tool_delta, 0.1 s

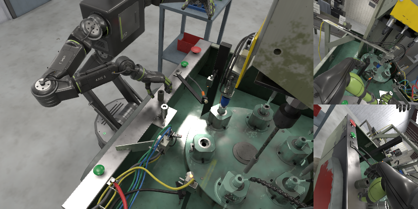R 26 755 715, 27 95 -19, 88 -16 44, 54, tips 15 12 124, 21 81 125, 4 81 126, -13 82 122, -27 84 109. L 180 482 935, -28 50 -82, -96 -10 27, 96, tips 15 12 123, 21 -106 124, 4 -106 125, -13 -107 122, -28 -104 102. Camera 1719, 1 76 65, 100 -2 0

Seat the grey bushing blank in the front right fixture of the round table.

R501500502500500500501t500499500i500500500m500501500r500500499l500500500 L500500500500500500500
